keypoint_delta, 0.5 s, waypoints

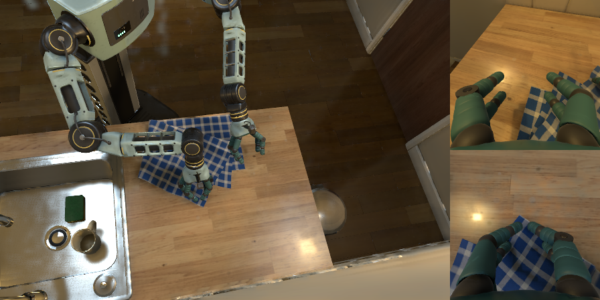R 35 1114 306, 12 87 -48, -97 1 -24, 7, tips 19 -11 131, 19 12 131, -19 37 131, -19 -32 132. L 208 1067 440, 34 65 -68, -90 1 -44, 65, tips 19 41 131, 19 -40 131, -19 -41 131, -19 41 131. Camera 2048, 10 92 39, 99 -11 0

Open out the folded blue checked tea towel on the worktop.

R499502500493500497505500500t500511499i500489499m500501500r500507499 L500500499496501499504500503t500500500i500500500m500500500r500500500
